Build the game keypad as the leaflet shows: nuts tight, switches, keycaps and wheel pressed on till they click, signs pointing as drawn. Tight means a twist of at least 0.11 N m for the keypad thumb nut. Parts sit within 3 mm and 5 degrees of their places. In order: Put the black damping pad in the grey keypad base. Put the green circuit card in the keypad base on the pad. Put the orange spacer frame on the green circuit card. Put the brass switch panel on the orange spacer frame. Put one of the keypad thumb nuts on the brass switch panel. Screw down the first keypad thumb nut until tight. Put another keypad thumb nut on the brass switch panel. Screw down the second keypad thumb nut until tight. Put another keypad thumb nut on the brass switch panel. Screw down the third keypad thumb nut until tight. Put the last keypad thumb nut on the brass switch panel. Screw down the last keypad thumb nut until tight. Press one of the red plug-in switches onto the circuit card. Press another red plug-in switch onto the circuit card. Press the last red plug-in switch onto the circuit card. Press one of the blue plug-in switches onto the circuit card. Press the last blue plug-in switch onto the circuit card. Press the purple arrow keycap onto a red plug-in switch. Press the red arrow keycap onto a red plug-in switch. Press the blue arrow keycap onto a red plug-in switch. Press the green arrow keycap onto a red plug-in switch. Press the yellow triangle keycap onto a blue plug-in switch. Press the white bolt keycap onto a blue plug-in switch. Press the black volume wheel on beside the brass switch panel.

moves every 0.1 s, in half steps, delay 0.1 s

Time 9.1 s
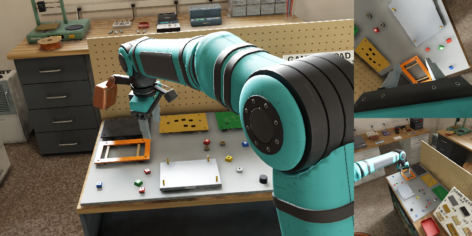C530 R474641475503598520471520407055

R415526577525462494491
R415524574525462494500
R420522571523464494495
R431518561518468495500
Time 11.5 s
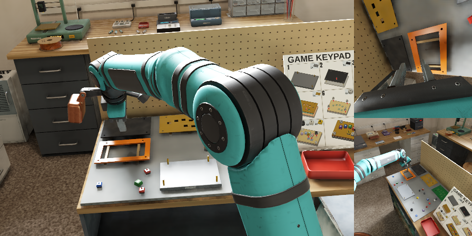C530 R452649496499591541504541409032

R493540539514500502494
R490548549517500503500
R489554554518500502495
R489556557518500502500
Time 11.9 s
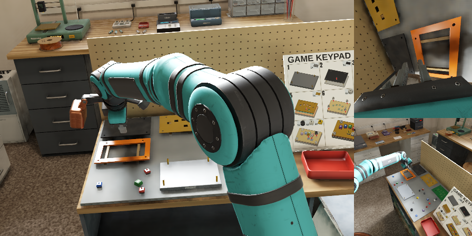C530 R450656502498588548504548412021

R489554554518500502497
R491544546516500501500
R493534535513500501500
R495518521510500500500
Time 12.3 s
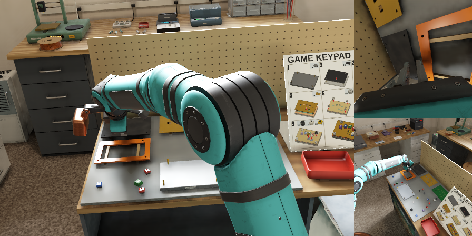C530 R449664510498584554503555416018

hold
hold
hold
hold
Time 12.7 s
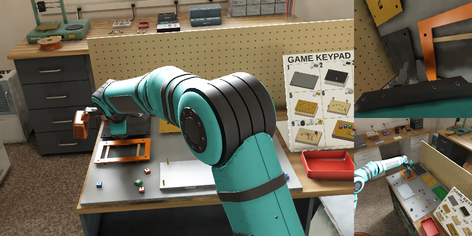C530 R448665512498582557503557418018

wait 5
R501498502
R502500503
R503504508
R503506508
R503508508
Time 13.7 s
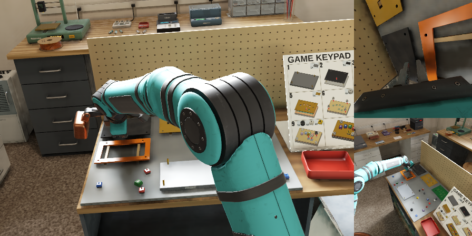C530 R448666512498582557503557418018

R502510506
R502510506
R501512504
R502510503
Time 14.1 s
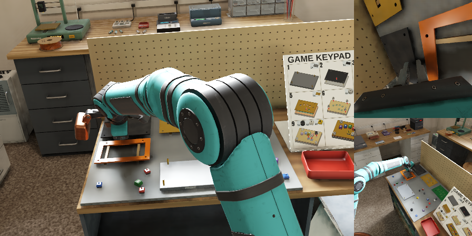C530 R448668514498582557503557418018

R501508502
R502504499
hold
hold
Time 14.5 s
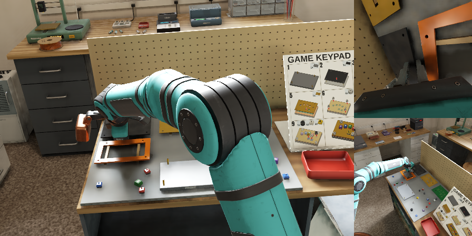C530 R448670514498582557503557418018

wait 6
R502498499
R501498502
hold
R501500504
R502500506
R500500507
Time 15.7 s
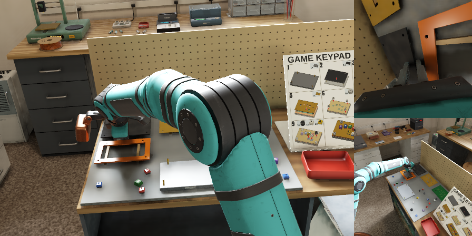C530 R448670514498582557503557418018

R501500509
R500500507
hold
hold
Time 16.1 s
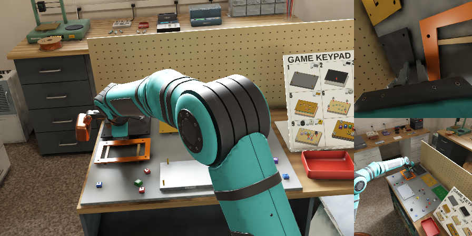C530 R448670515498582557503557418018

hold
R500498503500500500497
R501498502500500500508
R501498502500500500497
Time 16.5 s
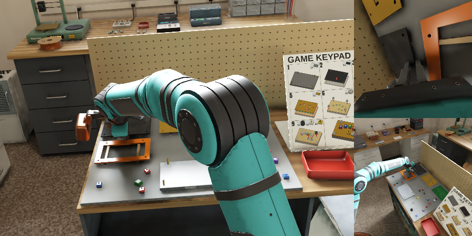C530 R448670515498582557503557418016

hold
R502498499503500500497
hold
hold
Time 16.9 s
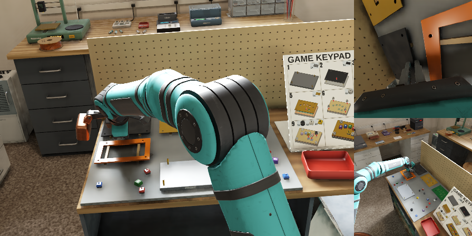C530 R448670516498582558503558418010

hold
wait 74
R500494500
R501490502
R500484500
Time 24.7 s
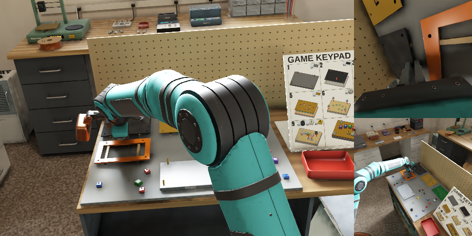C530 R448670516498582558503558418010

R502480499
R502478499
R502476499
R503474500498500501497
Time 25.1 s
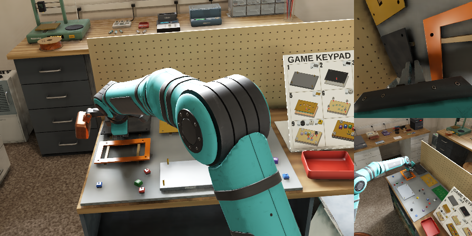C530 R448667516498582558503558418009

R503472500
R502472499
R502474499500500500500
R500478497
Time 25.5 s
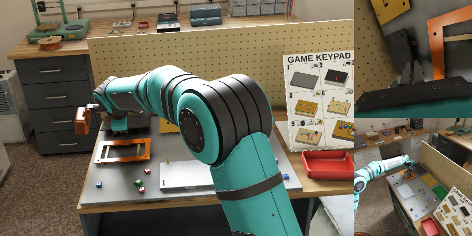C530 R448664516497582557503557418007

R503480498
hold
hold
hold
